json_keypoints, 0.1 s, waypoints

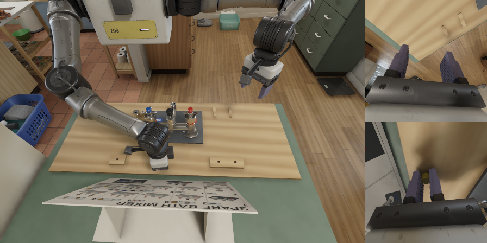R 532 139 877, 0 0 -100, -99 -16 0, 15. L 357 450 1083, 0 0 -100, -77 -64 0, 60. Base. Camera 816 253 1485, -62 -6 -78, -4 100 -5
{"right": {"points": [532.4, 138.6, 997.5, 549.5, 141.7, 877.5, 515.2, 136.0, 877.5]}, "left": {"points": [356.8, 450.6, 1203.4, 326.2, 424.7, 1083.3, 387.8, 476.3, 1083.4]}, "base": [0.0, 0.0, 0.000]}

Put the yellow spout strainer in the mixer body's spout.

{"right": {"points": [531.7, 138.7, 1029.9, 546.8, 141.0, 909.9, 517.1, 136.1, 909.9]}, "left": {"points": [356.9, 450.4, 1203.4, 326.3, 424.6, 1083.3, 388.0, 476.1, 1083.4]}, "base": [0.1, 0.0, 0.000]}
